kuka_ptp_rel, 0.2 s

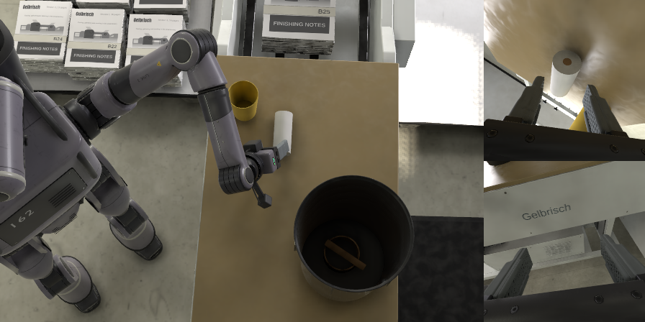R joints -11 43 62 142 -73 92 -12, 296 -324 1161, 65 59 -47, 67 -74 0, 94. L joints -28 134 19 105 -86 98 -7, 376 497 1139, -20 67 -72, -64 -64 -42, 55. Torso joints 435. Camera 838 98 2827, -27 18 -94, 65 75 -4

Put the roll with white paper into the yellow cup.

R: PTP_REL {A1 -0.03, A2 -0.11, A3 0.11, A4 -0.07, A5 0.05, A6 0.09, A7 -0.13}
L: PTP_REL {A1 -3.11, A2 -0.21, A3 -1.62, A4 -0.70, A5 -2.23, A6 -1.89, A7 1.06}
